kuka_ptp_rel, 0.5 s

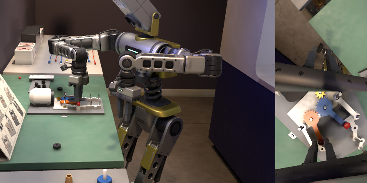R joints 81 33 -83 119 -95 95 -40, 351 -82 958, 0 0 -100, -82 -57 0, 20. L joints 122 67 -117 110 -78 89 48, 400 320 1032, 0 0 -100, 14 -99 0, 26. Torso joints 426. Base. Camera 1149 1247 1547, -62 -71 -33, -77 64 7

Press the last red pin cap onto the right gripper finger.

R: PTP_REL {A1 1.28, A2 16.12, A3 4.06, A4 4.59, A5 4.02, A6 1.63, A7 -9.84}
